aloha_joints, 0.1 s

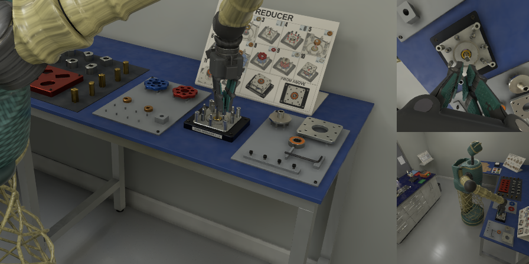R joints 129 39 29 115 -72 -50 -7, 665 -257 87, 0 0 -100, 87 -50 0, 11. Torso joints 705. Base. Camera -329 -1062 722, 64 58 -50, 69 -72 5
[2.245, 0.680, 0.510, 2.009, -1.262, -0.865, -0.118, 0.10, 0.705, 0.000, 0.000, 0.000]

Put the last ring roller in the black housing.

[2.241, 0.677, 0.510, 2.007, -1.264, -0.861, -0.116, 0.00, 0.705, 0.000, 0.000, 0.000]
